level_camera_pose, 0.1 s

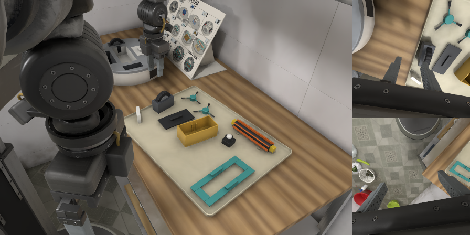R -96 333 220, 0 100 0, 16 0 99, 110. L -74 528 894, 0 100 0, 66 0 -75, 42. Base. Camera 668, 0 64 76, 100 0 0
R476583305500600500516500599110 L481632473500600500566500425042 B500500500

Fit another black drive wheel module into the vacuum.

L487633465500600500568500426042
